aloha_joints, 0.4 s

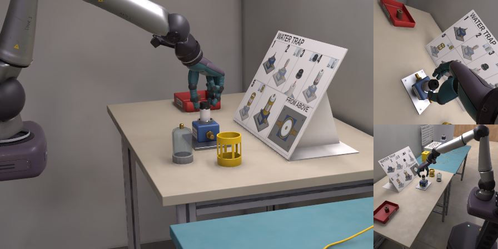R joints 29 24 26 98 20 32 -53, 581 2 110, -1 -2 -100, 87 50 -2, 42, tips 15 18 124, 24 76 125, 6 75 125, -10 40 66, -22 39 59. Torso joints 597. Base. Camera 137 -1566 494, 23 94 -26, 97 -25 -3
[0.499, 0.419, 0.446, 1.711, 0.353, 0.555, -0.916, 0.44, 0.015, 0.018, 0.124, 0.024, 0.076, 0.125, 0.006, 0.075, 0.125, -0.010, 0.040, 0.066, -0.022, 0.039, 0.059, 0.597, 0.000, 0.000, 0.000]

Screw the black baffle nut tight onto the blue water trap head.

[0.634, 0.696, 0.663, 1.372, 0.262, 1.118, -1.556, 0.44, 0.015, 0.019, 0.124, 0.024, 0.076, 0.126, 0.006, 0.076, 0.126, -0.010, 0.040, 0.065, -0.021, 0.039, 0.059, 0.597, 0.000, 0.000, 0.000]
